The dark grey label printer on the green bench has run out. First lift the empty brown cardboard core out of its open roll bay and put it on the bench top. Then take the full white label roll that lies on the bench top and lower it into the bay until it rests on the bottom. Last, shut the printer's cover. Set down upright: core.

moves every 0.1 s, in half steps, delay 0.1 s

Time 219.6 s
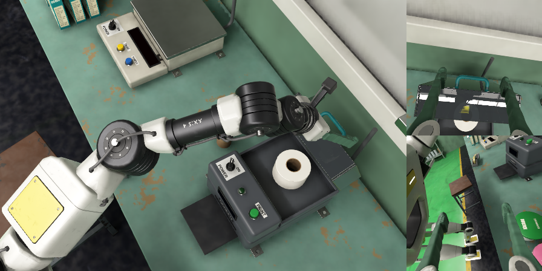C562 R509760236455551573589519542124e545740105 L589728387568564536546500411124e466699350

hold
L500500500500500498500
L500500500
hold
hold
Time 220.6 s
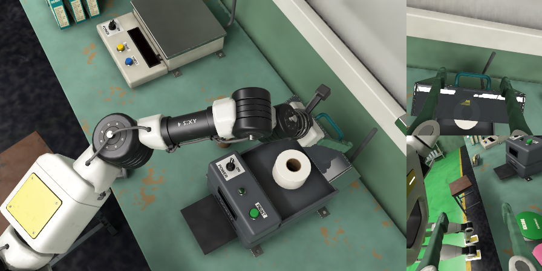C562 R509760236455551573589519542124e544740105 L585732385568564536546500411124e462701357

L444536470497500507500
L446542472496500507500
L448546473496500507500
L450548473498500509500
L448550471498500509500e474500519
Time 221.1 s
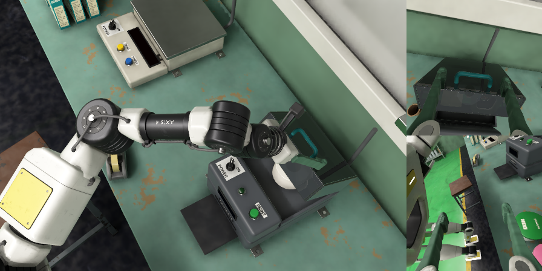C562 R509760236455551573589519542124e544740105 L570741376566567534547499412124e451705367

L452548472496500507500e471490515
L457546475496500507500e472486511
L465546482497500507500e481494508
L472538486497500505500
L479532489497500505500
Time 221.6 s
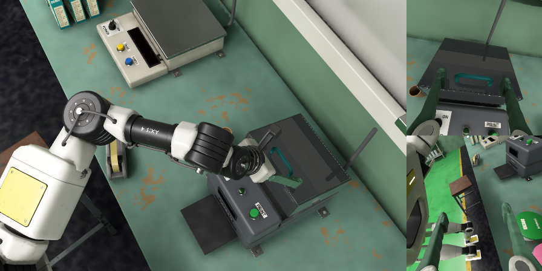C562 R509760236455551573589519542124e544740105 L558754370562571533547500412124e444704372

L484528492
L490520494
L493516496
L495512497
L496508499
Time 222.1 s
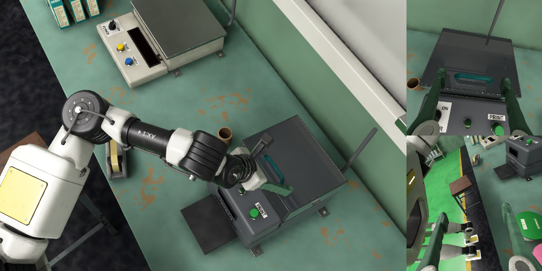C562 R509760236455551573589519542124e544740105 L554761367561573532547500412124e442707374

L498506499
L498504499
L498504499
L498504499
L500506500
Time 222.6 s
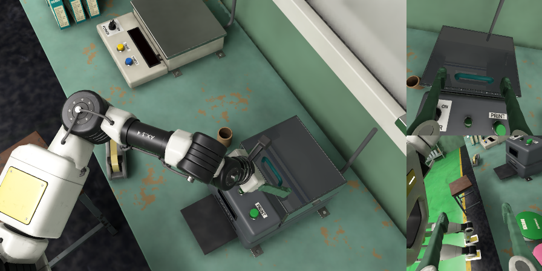C562 R509760236455551573589519542124e544740105 L553762367560573532547500412124e442708374

L500504500
L500504500
L500504500
L500506500
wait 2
L493486497
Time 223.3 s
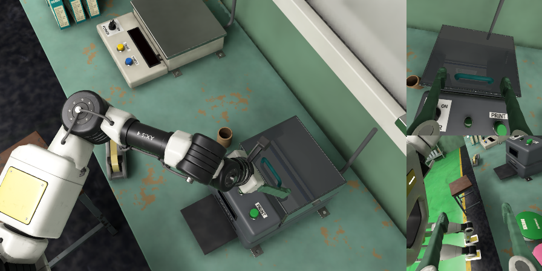C562 R509760236455551573589519542124e544740105 L553763367561573532547500412124e442708374

L486464493
L476442485503500495500e475450491
L462434478504500491500e460444495
L451434475507500486500e455460502
L448442473508500484500
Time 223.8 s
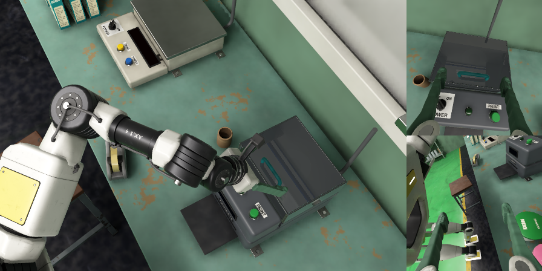C562 R509760236455551573589519542124e545740105 L547752364563570534547500412124e437700374

L453456476509500486500
L461466481507500488500
L472474484504500491500
L481482490503500493500
L491490496
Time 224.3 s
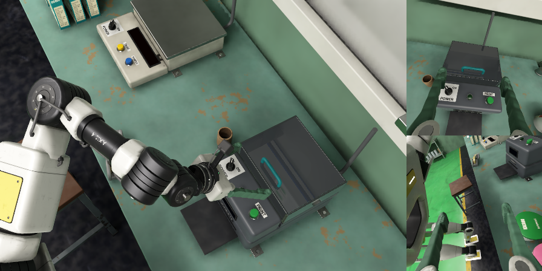C562 R509760236455551573589519542124e544740105 L535740358572558538547500412124e427695375

hold
hold
hold
hold
hold
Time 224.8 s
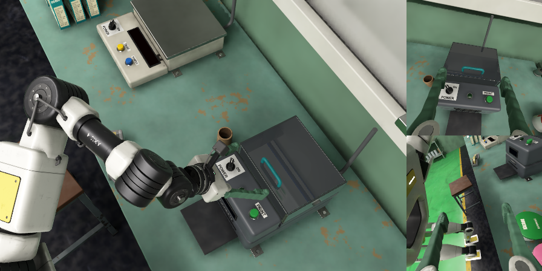C562 R509760236455551573589519542124e544740105 L534739357572557538547500412124e426695375

hold
hold
hold
hold
hold
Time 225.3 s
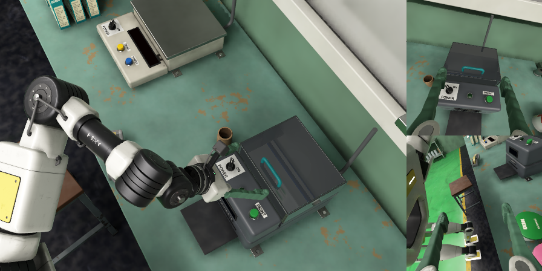C562 R509760236455551573589519542124e544740105 L534739357572557538547500412124e426695375

done
